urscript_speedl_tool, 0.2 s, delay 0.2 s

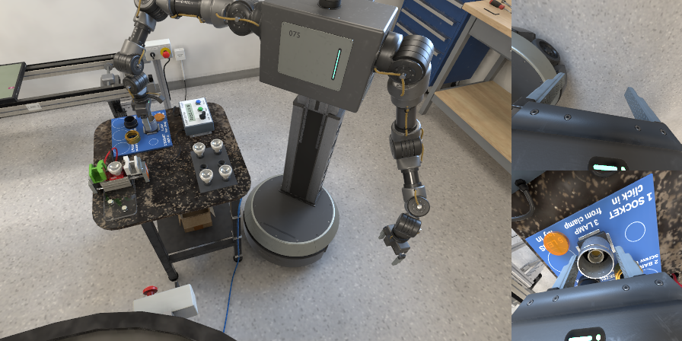R -454 923 1038, 1 100 0, 12 0 -99, 66. L 588 1212 579, 0 100 0, 20 0 -98, 110. Base. Camera 1730, 2 77 64, 100 -2 0

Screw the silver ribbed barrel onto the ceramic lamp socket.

speedl(in_tool([0.000, 0.000, 0.000, 0.00, 0.02, -1.90]), a=5) # right
rq_move(103) # right
speedl(in_tool([0.000, 0.000, 0.000, 0.00, 0.00, 0.00]), a=5) # left
rq_move(0) # left
set_base([0.000, 0.000, 0.00])
